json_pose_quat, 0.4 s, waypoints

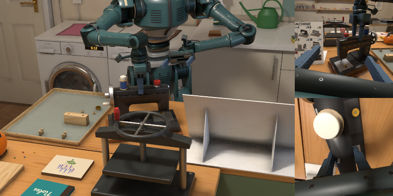R 551 -286 198, 0 0 -100, -98 20 0, 44. L 415 -72 229, 76 -64 -6, -64 -74 -21, 110. Base. Camera 2088 -742 888, -87 27 -42, 31 95 -3
{"right": {"position": [0.551, -0.286, 0.198], "rotation": [0.001, 0.631, -0.775, -0.001], "gripper": 0.044}, "left": {"position": [0.415, -0.072, 0.229], "rotation": [0.165, 0.653, -0.322, 0.665], "gripper": 0.110}, "base": [0.000, 0.000, 0.000]}

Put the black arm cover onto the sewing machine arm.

{"right": {"position": [0.552, -0.286, 0.195], "rotation": [0.000, 0.636, -0.772, -0.001], "gripper": 0.034}, "left": {"rotation": [0.168, 0.653, -0.320, 0.665]}}
